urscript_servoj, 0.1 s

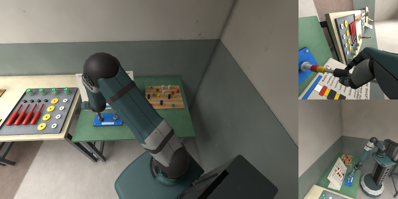R joints -14 43 114 -30 -54, 642 128 922, 52 -37 -77, 58 82 0, 11, tips 15 27 124, 15 61 126, 7 45 65. Torso joints 700. Base. Head -36 52. Camera 2 129 1645, 50 -36 -78, -58 -81 0
servoj([-0.2474, 0.7543, 1.9913, -0.5152, -0.9476])
rq_move(227)
set_thumb([0.015, 0.027, 0.124])
set_index([0.015, 0.061, 0.126])
set_middle([0.007, 0.045, 0.065])
set_torso([0.700])
set_base([0.000, 0.000, 0.0000])
set_head([-0.6208, 0.9018])

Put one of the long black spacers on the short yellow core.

servoj([-0.2493, 0.8442, 1.9641, -0.5796, -0.9471])
rq_move(255)
set_thumb([0.016, 0.035, 0.123])
set_index([0.016, 0.054, 0.124])
set_base([0.000, 0.000, 0.0005])
